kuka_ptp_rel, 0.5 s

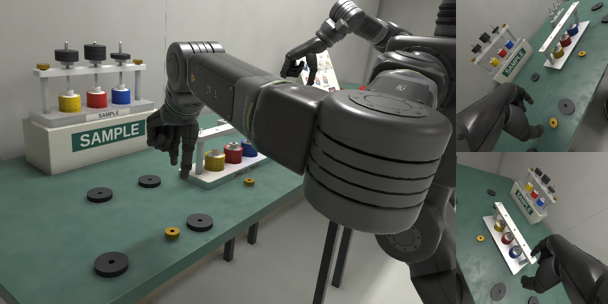R joints 104 52 -78 134 79 -79 57, 366 -114 1097, 0 -1 -100, 89 46 0, 29, tips 15 16 124, 15 77 126, 6 43 75, -10 40 66, -22 40 59. L joints 101 104 -95 128 94 -58 -5, 328 383 1002, 0 0 -100, -89 46 0, 31, tips 15 -14 125, 16 -77 126, 6 -44 74, -10 -40 66, -21 -39 60. Torso joints 305. Base. Camera -119 847 1272, 55 -76 -35, -79 -61 9

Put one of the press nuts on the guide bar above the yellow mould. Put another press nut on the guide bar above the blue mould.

R: PTP_REL {A1 -2.98, A2 -18.96, A3 -3.03, A4 -2.27, A5 -8.39, A6 -1.30, A7 11.07}
R: GRIP(27.5)
R: SET_index({index_x 0.0, index_y 0.1, index_z 0.0})
R: SET_middle({middle_x 0.0, middle_y 0.0, middle_z 0.2})
R: SET_ring({ring_x 0.0, ring_y -0.1, ring_z 1.6})
L: PTP_REL {A1 -5.27, A2 -0.28, A3 -6.36, A4 -1.79, A5 -3.51, A6 9.74, A7 -4.34}
L: GRIP(27.7)
L: SET_thumb({thumb_x 0.0, thumb_y -2.0, thumb_z -0.1})
L: SET_index({index_x 0.0, index_y 0.1, index_z 0.0})
L: SET_middle({middle_x -0.1, middle_y 0.1, middle_z 0.0})
L: SET_little({little_x -0.2, little_y 1.0, little_z -0.1})
